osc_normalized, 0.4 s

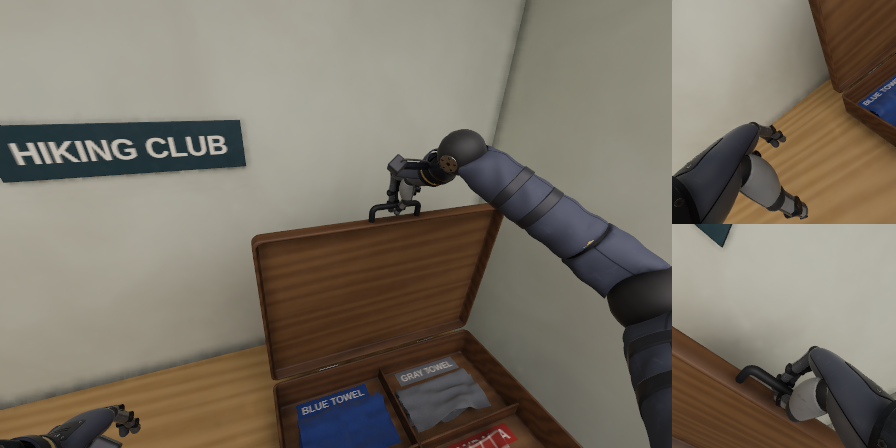R 665 -348 598, 30 0 -95, 95 -1 30, 0, tips 16 39 123, 24 50 125, 8 48 123, -10 42 56, -22 42 51. L 460 225 323, 0 -5 -100, -100 8 0, 90, tips 15 6 124, 24 -99 125, 6 -99 125, -10 -40 66, -21 -39 60. Base. Head -18 25. Camera 140 -29 836, 86 -28 -42, -31 -95 0

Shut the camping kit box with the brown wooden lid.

[-0.312, 0.000, -0.024, -0.007, -0.035, 0.000, 1.00, 0.003, 0.004, -0.009, 0.000, 0.000, 0.000, 0.001, 0.008, 0.000, 0.000, 0.000, 0.000, 0.000, 0.000, 0.000, 0.000, 0.000, 0.000, 0.000, 0.000, 0.000, -0.87, 0.000, 0.000, 0.000, 0.000, 0.000, 0.000, 0.000, 0.000, 0.000, 0.000, 0.000, 0.000, 0.000, 0.000, 0.000, 0.000, 0.000, 0.000, 0.000, 0.000]
